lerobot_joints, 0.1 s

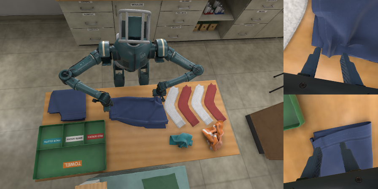R joints 95 55 -94 114 -87 89 -31, 414 -227 132, 0 0 -100, -100 0 0, 36. L joints 83 57 -102 132 -104 80 -108, 320 198 38, -1 1 -100, -7 -100 -1, 40. Torso joints 357. Base. Camera 806 -107 1323, -37 12 -92, 12 99 8
{"right_j1.pos": 94.9, "right_j2.pos": 55.5, "right_j3.pos": -94.4, "right_j4.pos": 114.2, "right_j5.pos": -87.3, "right_j6.pos": 88.6, "right_j7.pos": -31.4, "right_grip.pos": 33, "left_j1.pos": 83.1, "left_j2.pos": 56.7, "left_j3.pos": -101.6, "left_j4.pos": 131.6, "left_j5.pos": -104.4, "left_j6.pos": 80.2, "left_j7.pos": -107.6, "left_grip.pos": 36, "t1.pos": 356.9, "forward.pos": 0.0, "left.pos": 0.0, "turn_left.pos": 0.0}

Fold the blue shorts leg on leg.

{"right_j1.pos": 94.9, "right_j2.pos": 55.4, "right_j3.pos": -94.4, "right_j4.pos": 114.1, "right_j5.pos": -87.3, "right_j6.pos": 88.6, "right_j7.pos": -31.5, "right_grip.pos": 33, "left_j1.pos": 86.5, "left_j2.pos": 57.5, "left_j3.pos": -98.2, "left_j4.pos": 130.7, "left_j5.pos": -98.5, "left_j6.pos": 83.3, "left_j7.pos": -105.7, "left_grip.pos": 36, "t1.pos": 356.9, "forward.pos": 0.0, "left.pos": 0.0, "turn_left.pos": 0.0}
